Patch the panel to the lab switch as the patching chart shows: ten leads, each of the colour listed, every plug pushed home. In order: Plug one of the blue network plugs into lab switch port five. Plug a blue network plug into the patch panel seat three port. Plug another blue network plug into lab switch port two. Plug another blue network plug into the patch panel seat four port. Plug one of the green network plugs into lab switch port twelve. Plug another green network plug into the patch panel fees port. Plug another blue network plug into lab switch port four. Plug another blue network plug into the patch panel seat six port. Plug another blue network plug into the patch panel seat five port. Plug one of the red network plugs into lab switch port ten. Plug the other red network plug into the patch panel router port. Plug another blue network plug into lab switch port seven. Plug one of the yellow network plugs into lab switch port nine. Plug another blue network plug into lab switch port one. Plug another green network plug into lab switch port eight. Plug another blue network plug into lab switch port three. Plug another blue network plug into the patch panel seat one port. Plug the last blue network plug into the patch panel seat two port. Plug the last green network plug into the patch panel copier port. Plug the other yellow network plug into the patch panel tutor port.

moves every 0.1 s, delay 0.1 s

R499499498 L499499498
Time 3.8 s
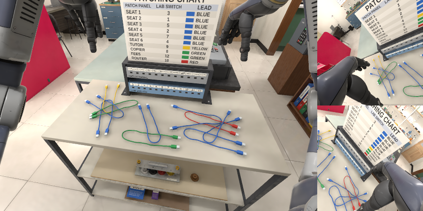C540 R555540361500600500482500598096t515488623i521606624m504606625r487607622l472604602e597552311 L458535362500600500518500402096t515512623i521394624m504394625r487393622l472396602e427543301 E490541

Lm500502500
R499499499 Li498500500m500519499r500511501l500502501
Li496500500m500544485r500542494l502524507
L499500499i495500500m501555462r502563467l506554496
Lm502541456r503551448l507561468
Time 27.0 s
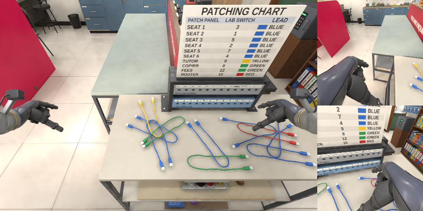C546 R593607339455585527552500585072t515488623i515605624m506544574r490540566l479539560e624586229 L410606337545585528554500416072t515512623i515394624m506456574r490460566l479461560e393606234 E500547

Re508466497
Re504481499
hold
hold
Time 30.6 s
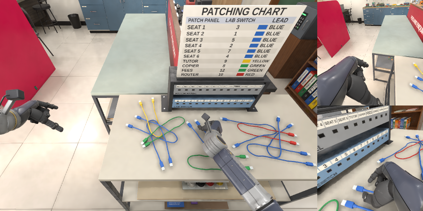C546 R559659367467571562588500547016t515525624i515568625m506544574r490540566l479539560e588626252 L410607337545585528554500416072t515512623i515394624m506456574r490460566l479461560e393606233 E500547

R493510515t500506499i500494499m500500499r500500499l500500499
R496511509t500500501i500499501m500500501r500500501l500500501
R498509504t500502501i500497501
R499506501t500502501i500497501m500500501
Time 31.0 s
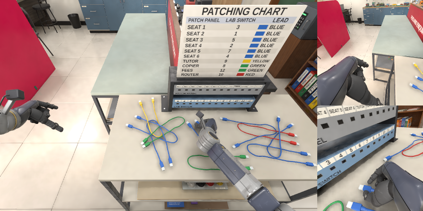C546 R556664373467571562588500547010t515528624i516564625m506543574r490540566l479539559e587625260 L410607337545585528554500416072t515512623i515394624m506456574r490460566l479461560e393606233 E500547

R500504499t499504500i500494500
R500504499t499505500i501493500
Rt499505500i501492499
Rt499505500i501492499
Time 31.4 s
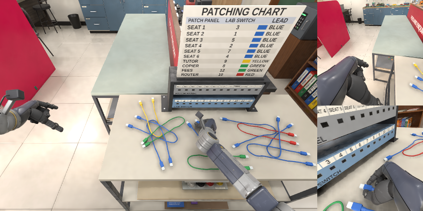C546 R557664374468570563588499547004t517532625i516559626m506543575r490540567l479539560e587625261 L410607337545585528554500416072t515512623i515394624m506456574r490460566l479461560e393606234 E500547

Rt499506498i501492497m500500499r500500499l500500499
Rt500516494i503481493m500500497r500500497l501500498
R500502499t501526489i505472487l501500497
R500499499t501529487i505471485m500500497r500500497
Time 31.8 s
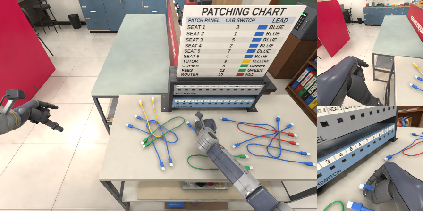C546 R556664374467571563588499547002t518533624i518557626m506543573r490540565l479539559e587625261 L410607337545585528554500416072t515512623i515394624m506456574r490460566l479461560e393606234 E500547

R501495499m500500497r500500497l501500497
R501492498m500500497r500500497
R502489499t501521492i504478490m500500497r500500497l501500498
R501488499t500513496i503486495m500500497r500500497l500500498e506496503
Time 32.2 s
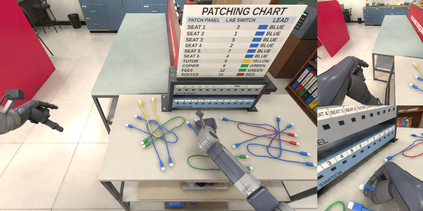C546 R556662373467571562588500547001t516534624i516556626m506544569r490540561l479539555e587625260 L410607337545585528554500416072t515512623i515394624m506456574r490460566l479461560e393606233 E500547

R500492499m500500497l500500498
Rm500500497r500501497l500500498
Rm500500497l500501498
hold
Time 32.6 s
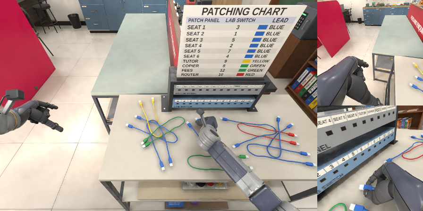C546 R556660373467571562588500547002t515533624i518557626m506544565r490540558l479539553e588624261 L410607337545585528554500416072t515512623i515394624m506456574r490460566l479461560e393606233 E500547

hold
Rt502514496m500501499r499501499l500501499
R501499499
R501496499500502500500
R501491499499505500500t503514496r500502499l500501500
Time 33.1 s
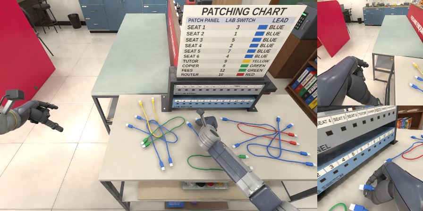C546 R557659373468571563589500546002t515533624i518557626m506545563r490541557l478541551e588624261 L410607337545585528554500416072t515512623i515394624m506456574r490460567l479461560e393606233 E500547

R503485499498509500500
R506481499498512501500
R506478499498514501500
R507477499497516501500
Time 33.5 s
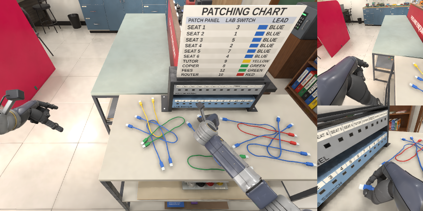C546 R558653373476572565594501533002t516533624i518557626m506545563r490543556l478542551e586624265 L410607337545585528554500416072t515512623i515394624m506456574r490460566l479461560e393606233 E500547

R508477499497517501500t502517494i501483493e496491527
R508478499497517501500t502516495i501484494e497489527
R506483501498515501500t503519494i502481493
R504490505498514501500t503521492i504479491
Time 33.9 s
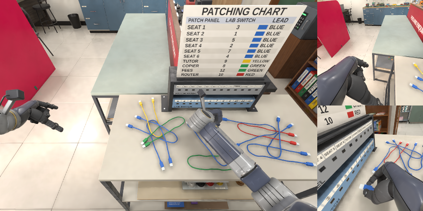C546 R562643373492575566600504508002t516533624i516557626m506545563r490543556l478542551e584621275 L410607337545585528554500416072t515512623i515394624m506456574r490460566l479461560e393606233 E500547

R503501510498512501500t503519493i504480492
R502510515499509501500t502513496i503485495m500501499
R501514517499506501500i501485494
R501513517499503501500i498484494
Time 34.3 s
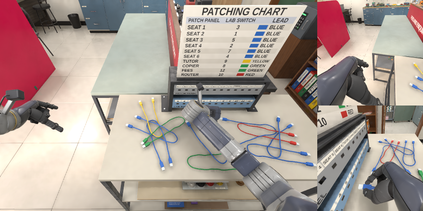C546 R563645379501576564600505492002t517534624i519557627m506545563r490543556l478542551e580617285 L410607337545585528554500416072t515512623i515394624m506456574r490460566l479461560e393606233 E500547

R501509513500502500500t502516494i501481492
R501504508t502519493i503480492
R501502503500500500500t502518494i504482493
Rt501514496i502486495
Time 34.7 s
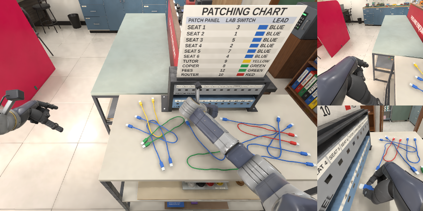C546 R563648384503577564599505489002t517534624i516557626m506546562r490543556l478542551e577614289 L410607337545585528554500416072t515512623i515394624m506456574r490460566l479461560e393606233 E500547

hold
Ri501485494
R501499499
hold
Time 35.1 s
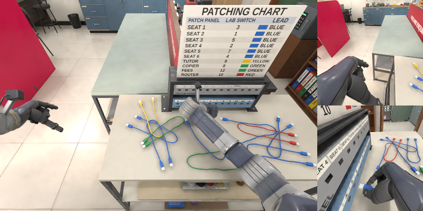C546 R563649384503577564599505489003t517533625i516557626m506546562r490543556l478542551e576614290 L410607337545585528554500416072t515512623i515394624m506456574r490460566l479461560e393606233 E500547

hold
hold
hold
hold
R500499503500497497500
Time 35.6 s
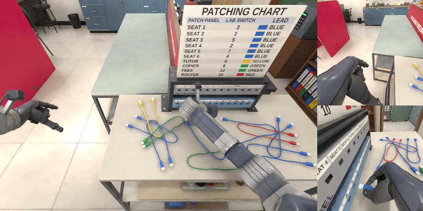C546 R563649384503577564599506489003t517533625i517557626m506546562r490543556l478542551e577614290 L410607337545585528554500416072t515512623i515394624m506456574r490460566l479461560e393606233 E500547

R500498507500495494500
R500498507
R501499504
R501499502
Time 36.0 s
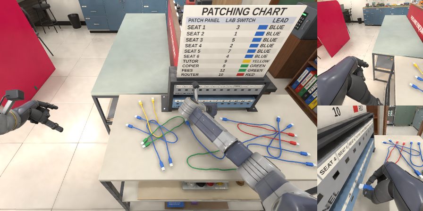C546 R563648386504577564600500494003t517533625i517557626m506546562r490543556l478542551e576613291 L410607337545585528554500416072t515512623i515394624m506456574r490460566l479461560e393606233 E500547

hold
hold
hold
hold
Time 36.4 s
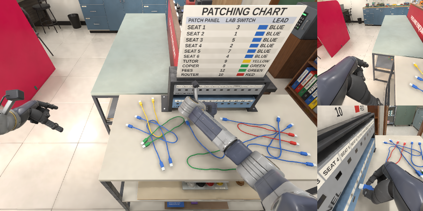C546 R563648387504577564600500494003t517533625i517557626m506546562r490543556l478542551e576613292 L410607337545585528554500416072t515512623i515394624m506456574r490460566l479461560e393606233 E500547

hold
hold
hold
hold
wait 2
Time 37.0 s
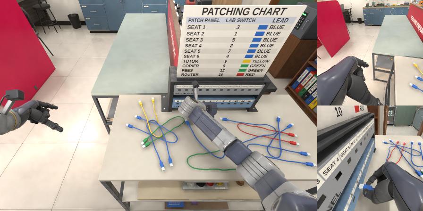C546 R563648387504577564600500494003t517533625i517557626m506546562r490543556l478542551e576613292 L410607337545585528554500416072t515512623i515394624m506456574r490460566l479461560e393606233 E500547

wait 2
R501500499499500500500
R501500500498500500500
R501499502498500500500
R500499503
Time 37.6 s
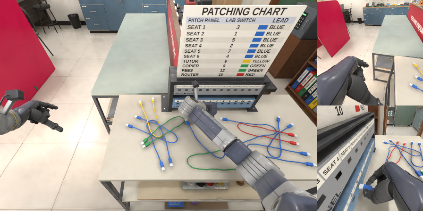C546 R563648387504578563600500494003t517533625i517557626m506546562r490543556l478542551e576612292 L410607337545585528554500416072t515512623i515394624m506456574r490460566l479461560e393606233 E500547

R500499502t502515495i501486495
hold
hold
hold
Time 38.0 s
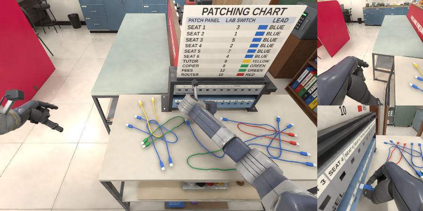C546 R563648389504578562600500494003t517533625i516557626m506546562r490543556l478542551e575612293 L410607337545585528554500416072t515512623i515394624m506456574r490460566l479461560e393606233 E500547

hold
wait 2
R501499500500498499500e503497502
R501499501499497499500
R501499502499499499500
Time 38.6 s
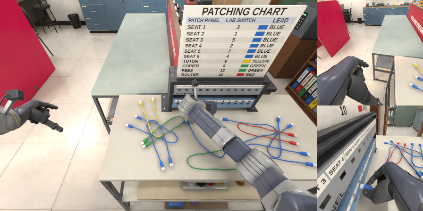C546 R563648389504578562600499495003t517534625i516557626m506546562r490543556l478542551e576611293 L410607337545585528554500416072t515512623i515394624m506456574r490460566l479461560e393606233 E500547

R500499503500501500500t502517494i503483494
Rt502520492i503480492
Rt503522491i504477490
R500500501t503524490i505474488
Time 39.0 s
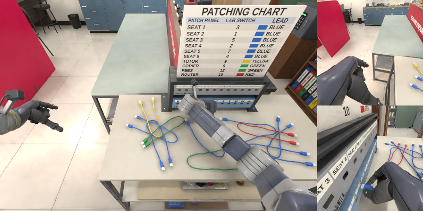C546 R563648390504579562600499495002t516534624i516557626m506546562r490543556l478542551e576610295 L410607337545585528554500416072t515512623i515394624m506456574r490460566l479461560e393606233 E500547

Rt504527488i506472486
Rt504528488i505470485
R499499500500501500500t505532485i507466482m500500501
R498499503500503500500t506538480i509462477
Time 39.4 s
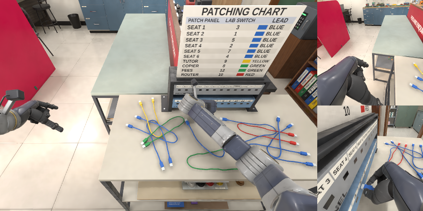C546 R563648390504579562600499495002t516535624i516557626m506546562r490543556l478542551e575610295 L410607337545585528554500416072t515512623i515394624m506456574r490460566l479461560e393606233 E500547

R497500506500504500500t506539479i509461476
R498500508501503500500
R499500510i509460475
R499500509
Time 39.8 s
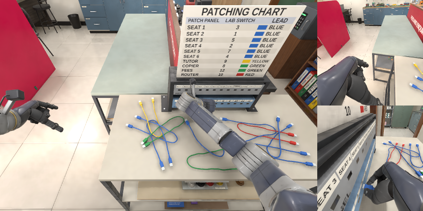C546 R563648391508579561599498490001t515536624i516558626m507546563r490543556l478542551e572609298 L410607337545585529554500416072t515512623i515394624m506456574r490460566l479461560e393606234 E500547

R499500505500499501500
R501500499500496501500
R503500495500494500500
R502500495500495500500
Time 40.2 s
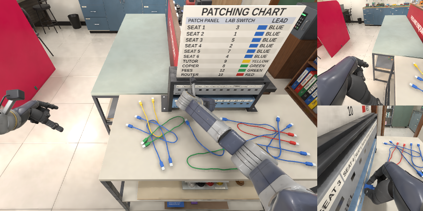C546 R563648393507579561600499491000t515537623i516558626m507546563r490543556l478542551e573609298 L410607337545585528554500416072t515512623i515394624m506456574r490460566l479461560e393606234 E500547

Rt505534482i508461477m500500499
Rt505535481i509461476
Rt505537480i509459475
hold
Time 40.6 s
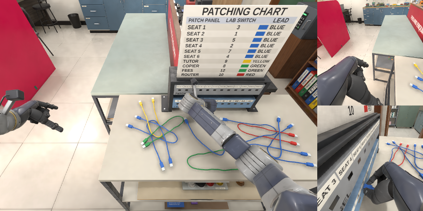C546 R563648391504579561600498496001t517536624i516558626m507546562r490543556l478542551e575610295 L410607337545585528554500416072t515512623i515394624m506456574r490460566l479461560e393606233 E500547

hold
hold
hold
hold
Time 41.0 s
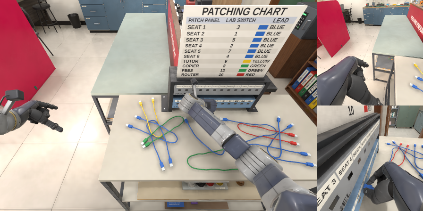C546 R563648391504579561600498496001t517536624i516558626m507546562r490543556l478542551e575610295 L410607337545585528554500416072t515512623i515394624m506456574r490460566l479461560e393606233 E500547

Rt503529487i506468483
Rt501510497i502488496
Rt500499500i500501500
Rt500498500i499502500
Rt500498500i499503500
Rt499497499i499504499
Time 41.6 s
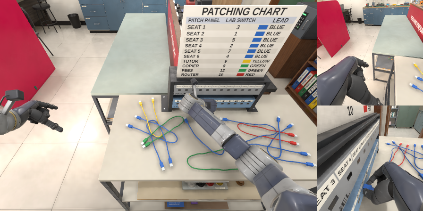C546 R563648391504579561600498496004t517533624i516560626m507546562r490543556l478542551e575610295 L410607337545585528554500416072t515512623i515394624m506456574r490460566l479461560e393606233 E500547

Rt498493500i499508499m500499505r500498504l501498502
Rt498495500i499506499m500498507r500499504l501497503
Rt499498501i500503500m500497506r500498507l500498505
Rm500499505l500499504
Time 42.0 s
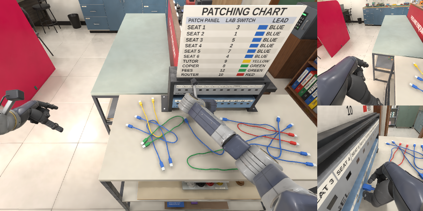C546 R563648391504579561600499496013t516527624i515566625m507544566r490541559l479540553e575610295 L410607337545585528554500416072t515512623i515394624m506456574r490460566l479461560e393606233 E500547

Ri500499500m500501504r500500503
Rm500501504r500500502l501500502
Rt499500500r500500502l501500502
R501497497i500499500m499500502
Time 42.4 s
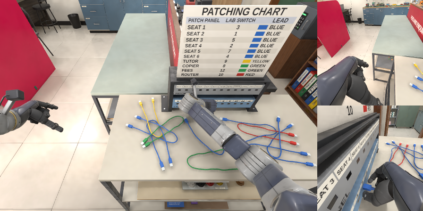C546 R563648391503579561600499496012t516528625i515567625m507543571r490541563l478539557e575610295 L410607337545585528554500416072t515512623i515394624m506456574r490460566l479461560e393606233 E500547

R501494495r500500502l500500502
R501487490501500500500
R501480484501499500500t500497500i500502500
R499476479501497500500e513505489
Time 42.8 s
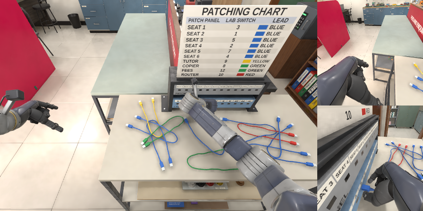C546 R563645389503579562600499496012t515528625i515566625m506543574r490541566l479539560e576611293 L410607337545585528554500416072t515512623i515394624m506456574r490460566l479461560e393606233 E500547

R497476476502495500500t500498500e514506486
R492485475503492500500e512510481
R485497475503489501500
R477509474504487501500
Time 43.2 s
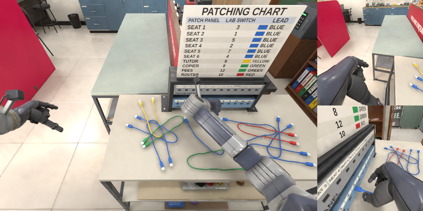C546 R561636379498577564600499504015t515525625i515568625m506544574r490541566l479539560e582614287 L410607337545585528554500416072t515512623i515394624m506456574r490460566l479461560e393606233 E500547

R471516474505485501500
R472520477505486502500e500517467
R478521481504489502500e500513472
R485522488503492501500e498509480
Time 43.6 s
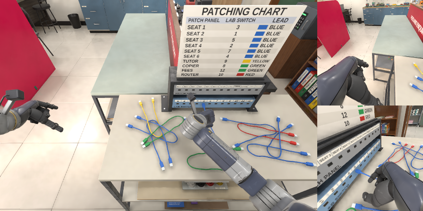C546 R549642369483572567597500525015t515525625i515568625m506544574r490541566l479539560e583622273 L410607337545585528554500416072t515512623i515394624m506456574r490460566l479461560e393606233 E500547

R491523495
R496523500500498500500
R499522501
R501516501
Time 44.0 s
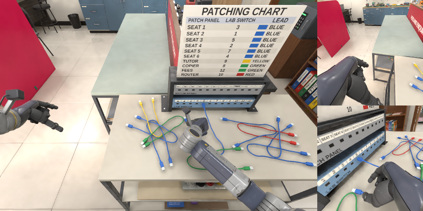C546 R544652366477571567595500532015t515525625i515568625m506544574r490541566l479539560e582625266 L410607337545585528554500416072t515512623i515394624m506456574r490460566l479461560e393606233 E500547

R500509500
R500504500
hold
hold
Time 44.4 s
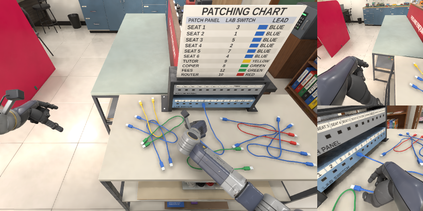C546 R543657367477571567595500533015t515525625i515568625m506544574r490541566l479539560e581626266 L410607337545585528554500416072t515512623i515394624m506456574r490460566l479461560e393606233 E500547

hold
R501501505t500505499i500497499r500500499
R500503511t501509498i501492498m500500498r500500498l500501498
R497507517t500505499i500497499m501500500r500500499l500501500e500492520
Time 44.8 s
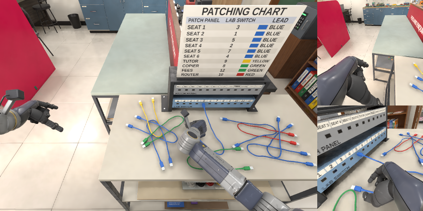C546 R544658369477571567595500532012t515528624i515566625m506544574r490541566l479539560e581626267 L410607337545585528554500416072t515512623i515394624m506456574r490460566l479461560e393606233 E500547

R496509521t501510498i501491498m500500498r500500498l500500498e499491524
R497511518t501516495i502485495m500500497r500500497l501500497e497493518
R498512511t502517494i503483494e496496510
R500510504t498489503i498509503m500500502r500500502l500500502e497498505
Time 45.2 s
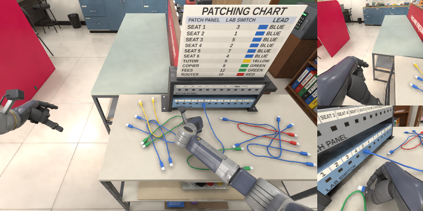C546 R542662377477571567595500533000t517542621i517553621m506544571r490541563l479539557e580623275 L410607337545585528554500416072t515512623i515394624m506456574r490460566l479461560e393606233 E500547

R501510500500500501500t497490504i498508504m500500504
R500509500t495492504i498505503r500500503l500500503
R498509500t494494504i500498501
R497508500i500496500
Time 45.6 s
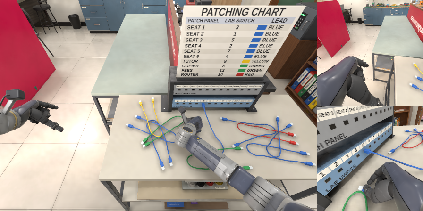C546 R542663378476569568595500533000t522542621i515561625m506544574r490540566l478539559e579622277 L410607337545585529554500416072t515512623i515394624m506456574r490460566l479461560e393606234 E500547

R498508499t493495503i501495500
Rt493495503i501495500
Rt492496503i500499500
R499506498
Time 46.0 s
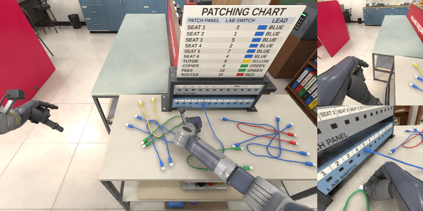C546 R541663378476569568595500532000t523545622i516557626m506544574r490540566l479539560e579622277 L411607337545585528554500416072t515512623i515394624m506456574r490460566l479461560e393606234 E500547

R498504498t492497502i500500499
R499501498t492498500i501492498
R500496498t494508496i503481493m500500497r500500498l500500498
R500492498t496517491i505472488r500500497l501500497
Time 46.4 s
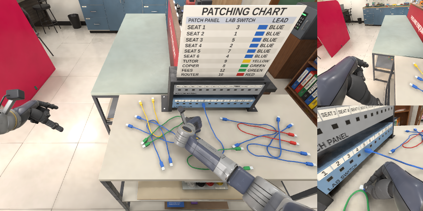C546 R541662378477570568595500532000t521546623i516557626m506544574r490540566l479539560e579622277 L410607337545585528554500416072t515512623i515394624m506456574r490460566l479461560e393606234 E500547

R501489498m500500497
R502492498t498519491i505476488m500500497r500500497l501501497
R501497498t498520490i505475487m500500497r500500497
Rt498521489i505474486m500500497r500500497l500500498
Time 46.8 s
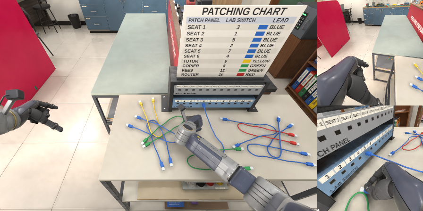C546 R541659377476570567595500533000t521546622i516553625m506544570r490540562l479540556e579622276 L410607337545585528554500416072t515512623i515394624m506456574r490460566l479461560e393606233 E500547

Rm500500497r500500497l500500498
R501501499m500500497l500500498
R501506499500499499500m500500497r500501497l500501498
R500511499r500500498
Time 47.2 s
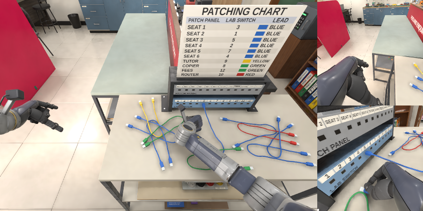C546 R541660377476570567594500533000t521547622i517553625m506544566r490540559l479540553e579622276 L410607337545585528554500416072t515512623i515394624m506456574r490460566l479461560e393606233 E500547

R500513499t496511494i503483491m500500501r500500501l500500501e499499502
R500512499t494493500i500501498m500499505r500500504l501499504
R500511498t493481502i498514500m500500506r500499504l500499503
R500509499t492480503i496514501m500500506r500500507
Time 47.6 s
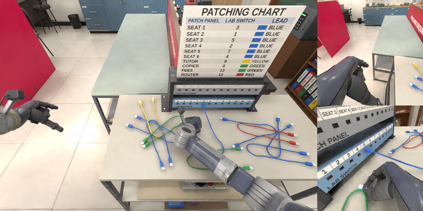C546 R541663378477569568594499534000t523545621i519555624m506543568r491540560l479540555e579622277 L410607337545585529554500416072t515512623i515394624m506456574r490460566l479461560e393606234 E500547

Rt490478504i497514502m500500505l500500502
R498506498t488477504i498505500m500500502
R498501497t486476504i499501500m500500501
R500496495t486480503l500500502
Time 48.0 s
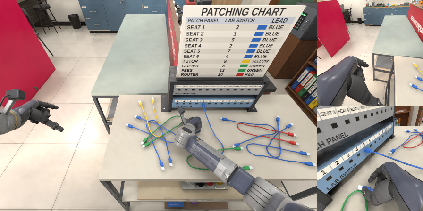C546 R541664377476570567594500533013t518528624i515569625m506543574r491540566l479540557e579622277 L410607337545585528554500416072t515512623i515394624m506456574r490460566l479461560e393606234 E500547

R504487488t493491501
R507485479
R509487477t503507500e507506480
R507491481t505508500l500499501
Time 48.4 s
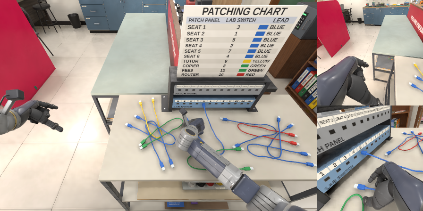C546 R543659371476571567594500533024t510517625i515569626m506543574r491540566l479540559e580624271 L411607337545585528554500416072t515512623i515394624m506456574r490460566l479461560e393606233 E500547

R504495490
hold
Rt501502500
R501500499
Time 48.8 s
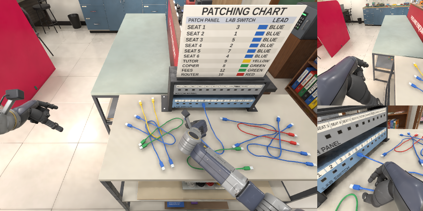C546 R544657367477571567594500533017t515524625i515569626m506543574r491540566l478539560e582626266 L410607337545585528554500416072t515512623i515394624m506456574r490460566l479461560e393606233 E500547

hold
R501500500t500503499i500499500
R500502505500499500500t500502500i500498500
R499505511500498500500t500502500i500499500
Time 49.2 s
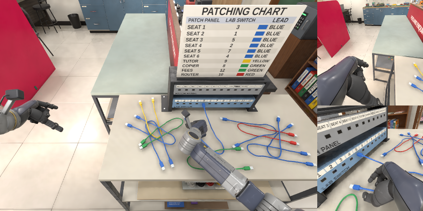C546 R544657368476571567594500534014t515527625i515568626m506543574r491540566l478539560e582626266 L410606337545585528554500416072t515512623i515394624m506456574r490460566l479461560e393606233 E500547

R498508518500497501500t500505499i500495499r500500499l501500499
R497510523500497501500t500501500i500498500l501500500
R497511519500498500500t500499500
R497511512500498500500t500498500
